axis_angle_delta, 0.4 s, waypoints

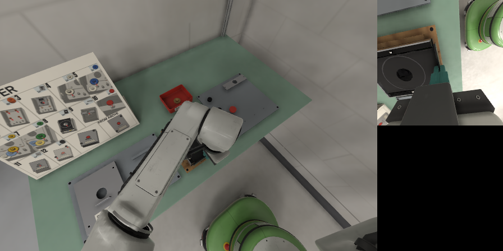R 553 32 50, 0 0 -100, -100 1 0, 3. Base. Head -34 64. Camera 493 160 542, 36 -25 -90, -57 -82 0

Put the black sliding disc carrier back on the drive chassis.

position: 0.0 0.0 -0.3; rotation: -0.63 -0.74 0.24 0.1; gripper: 0.0
base: 0.0 0.0 0.0
